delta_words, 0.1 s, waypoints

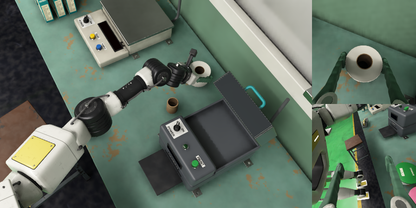R 47 1039 -62, -46 51 73, 89 19 42, 124. L 223 1201 820, 52 67 53, 71 0 -71, 102. Camera 1248, 2 88 48, 100 -3 0

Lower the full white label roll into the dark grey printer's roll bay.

R right 0 tipright 1 L tipaway 0 close 12
